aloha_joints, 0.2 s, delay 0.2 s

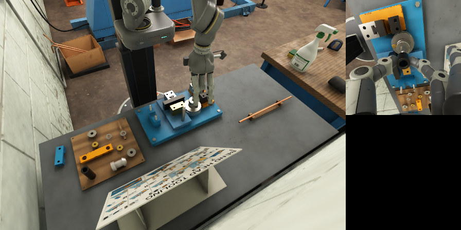R joints -48 26 -47 115 11 56 -13, 533 69 192, 2 0 -100, 97 -26 2, 21, tips 0 -23 175, 30 99 175, 0 21 178, -30 95 176. Torso joints 839. Base. Camera 967 -287 729, -51 29 -81, 47 88 2
[-0.832, 0.458, -0.815, 2.013, 0.190, 0.977, -0.234, 0.14, 0.000, -0.023, 0.175, 0.030, 0.099, 0.175, 0.000, 0.021, 0.178, -0.030, 0.095, 0.176, 0.839, 0.000, 0.000, 0.000]

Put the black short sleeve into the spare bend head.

[-0.824, 0.455, -0.803, 2.044, 0.233, 0.912, -0.238, 0.04, 0.000, -0.012, 0.172, 0.030, 0.098, 0.175, 0.000, 0.004, 0.172, -0.030, 0.095, 0.176, 0.840, 0.000, 0.000, 0.000]
